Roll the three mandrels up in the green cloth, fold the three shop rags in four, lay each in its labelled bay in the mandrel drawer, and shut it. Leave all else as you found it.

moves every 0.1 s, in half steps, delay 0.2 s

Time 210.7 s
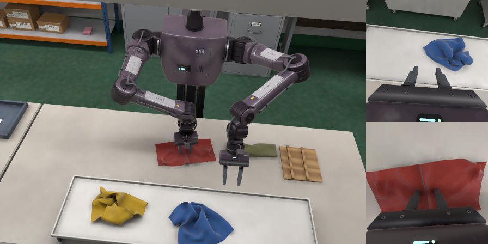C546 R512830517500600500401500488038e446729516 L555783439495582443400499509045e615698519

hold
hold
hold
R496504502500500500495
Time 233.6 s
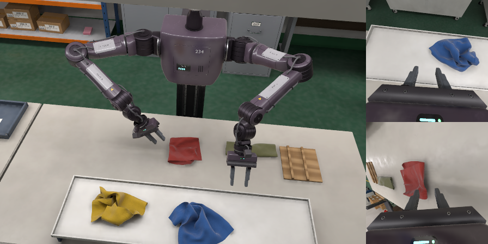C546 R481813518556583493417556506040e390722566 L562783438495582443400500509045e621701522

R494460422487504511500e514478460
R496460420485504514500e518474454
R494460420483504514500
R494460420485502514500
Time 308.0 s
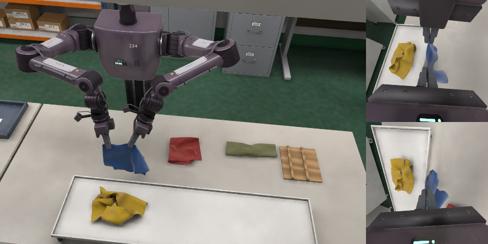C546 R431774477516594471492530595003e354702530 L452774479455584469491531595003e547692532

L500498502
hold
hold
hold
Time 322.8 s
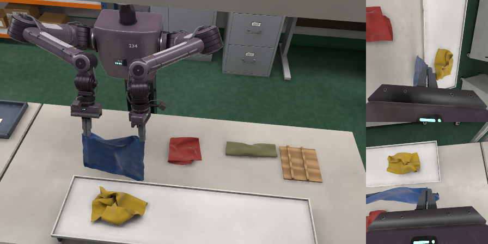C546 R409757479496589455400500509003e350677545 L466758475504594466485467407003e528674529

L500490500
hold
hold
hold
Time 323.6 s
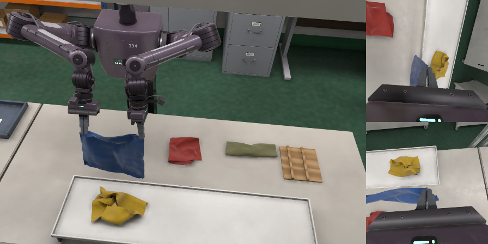C546 R409755478496588453400500508003e349676547 L466755474506594465492466406003e526673530

L500498502
hold
hold
hold
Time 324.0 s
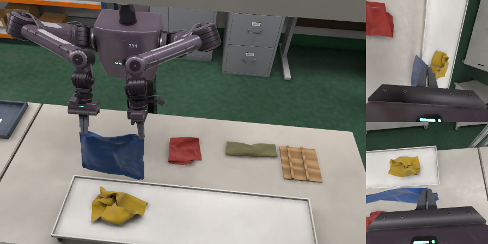C546 R409754478496588453400500508003e349676547 L466755474506594465492466406003e526673530

hold
R498512502502500500500 L502512502
R498528500 L504528500
R497544506502500500500 L506544503
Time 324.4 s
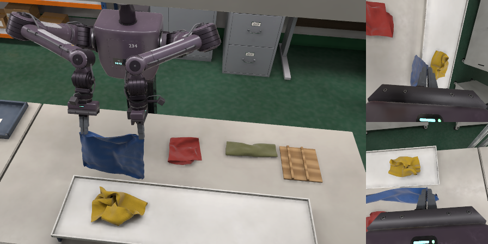C546 R408755478496589454400500508003e349677546 L466756474506594465492466406003e526674529

R496552517504500500500 L507552513
R499546530506500499500 L507546527502500500500
R502534540506500499500 L506536542506500499500
R503532550508500499500 L507530552506500499500e506508497
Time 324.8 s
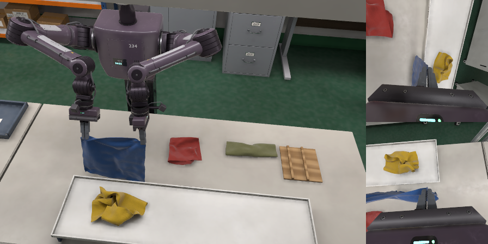C546 R408766481496590457400500508003e348681544 L467767476506594466492467406003e528678527

R503534554508500499500 L507530556506500499500e506506499
R505534556508500499500 L507532556506498499500e506510497
R506534558510500499500e502506496 L505534556506498499500e503512494
R505536556510500499500 L504536558508500499500e501512492
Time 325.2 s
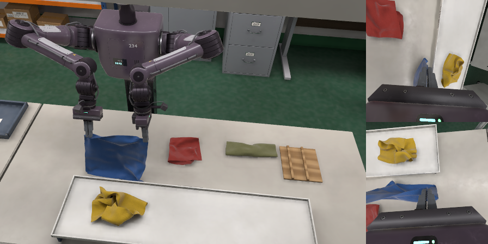C546 R409773492497592462400500508003e347683543 L469774488506595470492471405003e530680527

R505536556510500499500 L504536558510500499500
R503538556510500499500 L503538556510500499500
R503540554510500499500 L503538554510500499500
R505542554510500499500 L503540554512500499500
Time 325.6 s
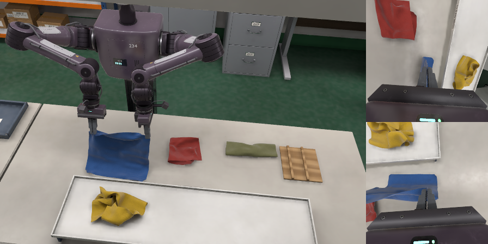C546 R410783506497595470400500508003e347685542 L470784501507597477492478403003e530683525

R505540556512500499500 L503540552510500501500
R505540556510500499500 L503540552510500501500
R507538556510500499500e512516483 L505538554510500499500e489516487
R507538556510500499500e514516483 L505538554510500499500
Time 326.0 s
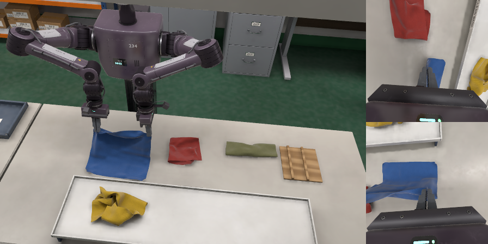C546 R411793518498597477400500509003e348690539 L470793512507599485492486401003e529687522

R505536552510500499500 L503536552510500499500
R502532542508500499500 L504530542508500499500
R501522528506500499500 L501520530506500499500
R502510516 L500510518
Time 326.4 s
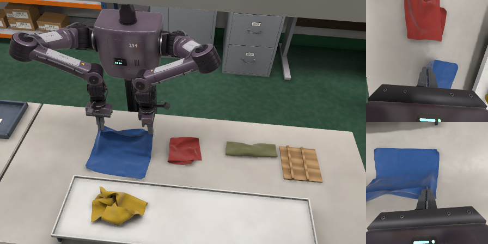C546 R412800527499599484400500509003e350694535 L471800522508599492492492401003e527691519

R501502508
hold
hold
hold
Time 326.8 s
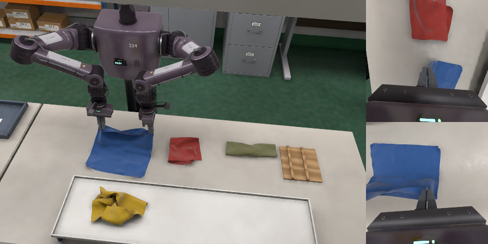C546 R412801529499599485400500509003e350695535 L471801524508599493492493401003e526692518

hold
hold
R502498500 L502498500
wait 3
R497504494 L497502494500502500500
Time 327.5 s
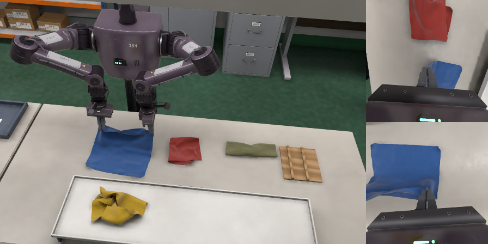C546 R412801528499599485400500509003e350695535 L471801523508599493492493401003e527692518

R494506482498502500500 L496506482502504500500
R491510471498504500500 L493512471504504500500
R488512463496506500500 L492514463504504502500
R486514461496506500500 L492514461504504502500
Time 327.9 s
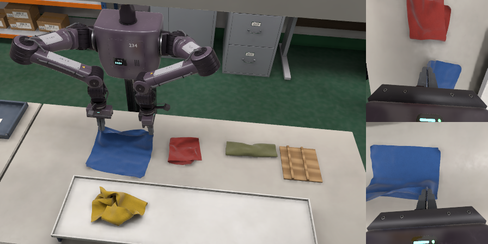C546 R411802525498599484400500510003e349696535 L471802520508599494490494401003e526693518

R488516461496506500500 L492516461506504501500
R488518463496506500500 L490518461506506501500e485508491
R488520463 L492518461504506500500
R491518465498504500500 L492518463504504500500
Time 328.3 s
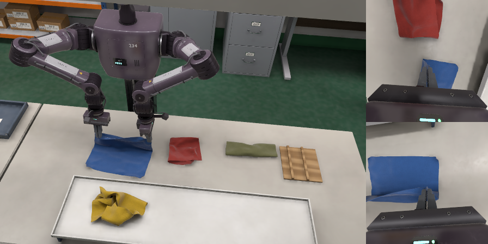C546 R408806515497598482401500515003e348699535 L469806510507600498486499401003e525696516

R491518469498504500500e507508493 L491520465506504501500
R493520469496502500500 L492522465506504501500
R493522469496502500500 L495522468504502500500
R491526469498504500500 L495522468504502500500
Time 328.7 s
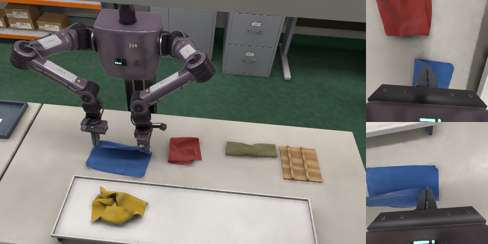C546 R406811507496598480402500517003e349701533 L467811501507600503483504402003e521699514

R491524469498504500500 L493524467506504499500
R493522471498502500500 L493524469506504499500e477530490
R495524474498502500500 L493524471506502499500e483538490
R495528474498502500500e499536494 L495528470504502502500
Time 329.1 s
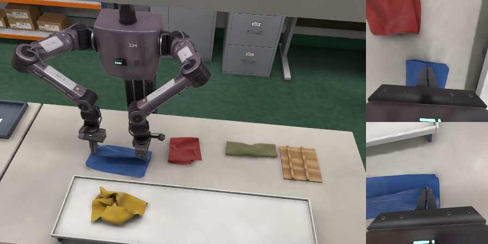C546 R405816501496598479402500520003e350705532 L465816494507600506481508402003e516704512

R493532473e499542494 L495532468504502502500
R492538479500502500500 L493538473504502502500e473542493
R494536482502502500500 L492538479504500502500e477548492
R497528488 L494532484e481540494
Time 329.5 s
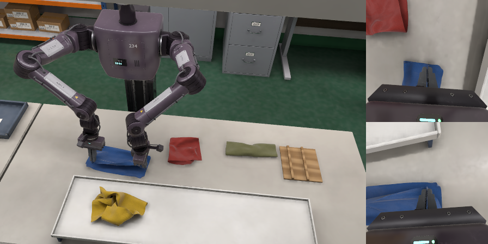C546 R403824494495598479402500521003e350712531 L464824487507599511479512403003e511712510

R499520492 L499522488500500500500
R500512498 L500512498500502500500
hold
R500498502
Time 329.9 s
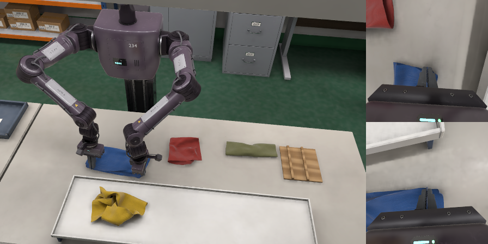C546 R402829492495598480402499521003e352715529 L463829484506599513479514403003e509717510

L502500502
hold
L500500496
L497498492
R502500504 L497498490
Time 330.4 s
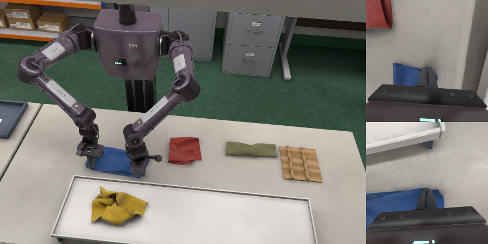C546 R402829492495598480402500521003e352715530 L463830484506599513478514403003e509717509

R502500504500500500506 L497498490500500500514
L499498494500500500506
hold
hold
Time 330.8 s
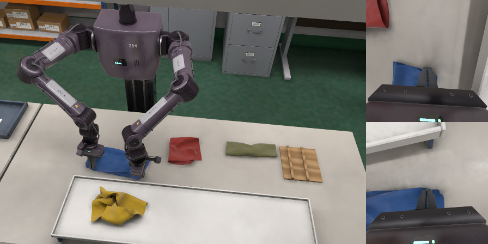C546 R403830492495598480402500521003e352715529 L462829481506599513479514403003e507718509

hold
hold
R500498502500500500506 L500498502500500500505
R498498502 L500500500
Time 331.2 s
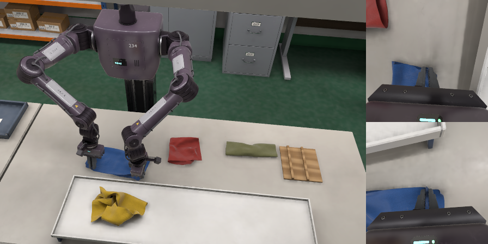C546 R403830492495598480402500521008e352715529 L462829481506599513478514403007e507718509

R494498503500500500505 L500500498500500500510
R494498505e492508505 L500500498
R496498504500500500505e490514505 L500500498500500500505
R496498502 L500498496
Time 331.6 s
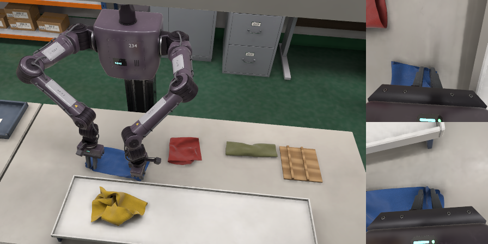C546 R402829492495598480402500521019e351715530 L462829480507599513479514403017e506718509

R494498503500500500506 L499500494
R494500505 L500502498
R494498503500500500505 L500498498
R494498503 L499496494498500500500
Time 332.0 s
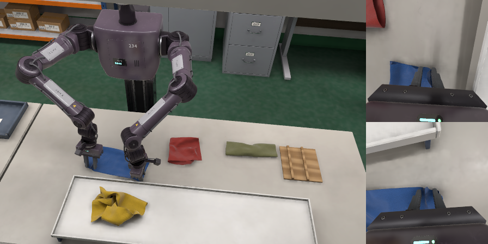C546 R401829492496598480402500521030e349716531 L461830479506599513479514403022e505718509

R494500505500500500505 L499494490498500500504
R496500504 L499494486496500500500
R496498502 L498494482496500500500
R494498503 L498494484496500502500
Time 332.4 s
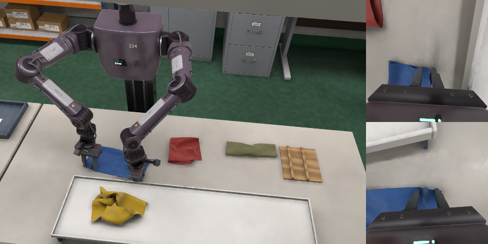C546 R399829493496598480402500521040e349716532 L461829477506599512478513403022e504718509

R494498503 L501494490
R498488504 L502488498496504500500
R500478504504500500503 L502478504494508499506
R500464504506500499500 L505466506492514497500
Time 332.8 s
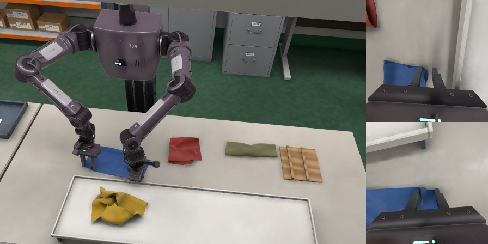C546 R398829493496598480402500521040e347715532 L461828474506599510478511403026e504717509

R500456504508500499505 L507456505490518497505
R500452504510500497500 L505452506490518497500e511458505
R498454504510502497506 L505454506490518497503
R498462502506500499500 L505462506492516497500
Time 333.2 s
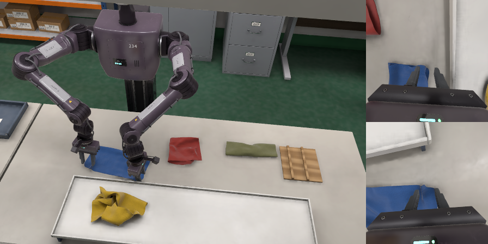C546 R398821493496599485402500521043e346711534 L462820474508600502467505406037e508709510

R498474500504500500500e506482497 L502474504496510498500
R500486500e506490497 L502486502498504500500
R502496502502500500500 L502496502
L502500504500500500500
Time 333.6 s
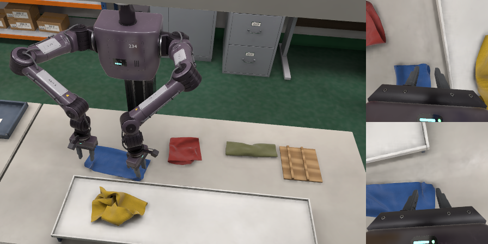C546 R398814493498599489402500522046e345707535 L462813475510599496458500409040e510704511

hold
hold
hold
hold
hold
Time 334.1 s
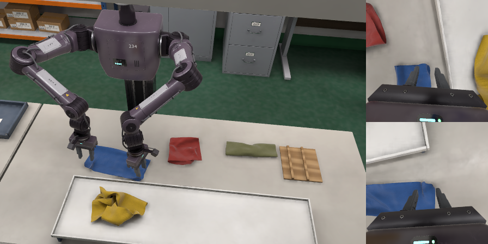C546 R398814493498599490402500522046e345707535 L462813475509599496458500409040e510704511

hold
R506500499500500500504 L499498508498506498500
R512500497502500500500 L495498515496514498505
R518500496506500499500 L492500519496522496500
R522500496508500497500 L490500523493526495504
R526498495508500497500 L488500525493528495500
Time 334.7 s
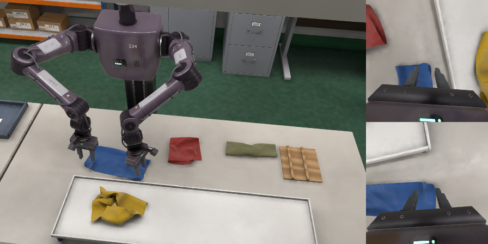C546 R400814492498600492402500522047e348708533 L461813477511599493449499414040e509703511

R526498495508502499500 L487500527493530495500
R525500493508502499500 L487500527493530495500
R525502493508500497500 L486500525493530495500
R526502495508500497500 L486502525494530497500
